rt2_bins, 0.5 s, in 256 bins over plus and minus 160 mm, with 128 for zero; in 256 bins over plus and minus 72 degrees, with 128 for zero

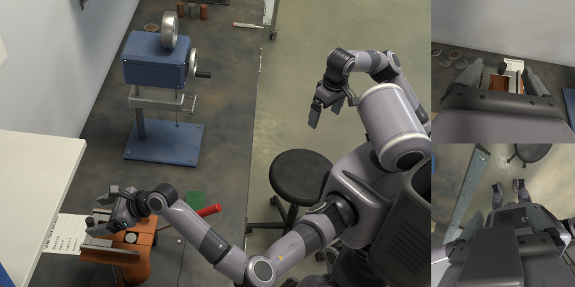R 276 41 1257, 0 0 -100, 0 -100 0, 94. L 401 756 1204, 59 59 -54, 71 -71 0, 86. Camera -284 960 2219, 51 -44 -74, -62 -78 4

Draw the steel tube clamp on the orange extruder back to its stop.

0 128 128 128 128 128 128 0 105 105 161 128 128 128 0
